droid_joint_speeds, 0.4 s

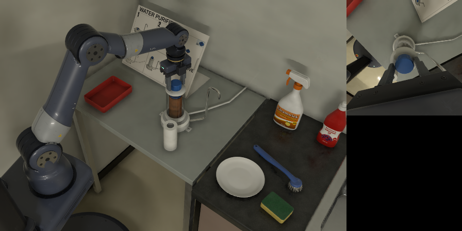R joints 29 42 59 0 78 94, 542 -264 217, 1 -1 -100, 84 -54 1, 55. Torso joints 533. Camera -407 -650 1109, 64 27 -72, 39 -92 1

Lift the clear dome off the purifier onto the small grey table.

[0.00, 0.00, -0.01, 0.01, 0.01, -0.90, 0.95, 0.000]
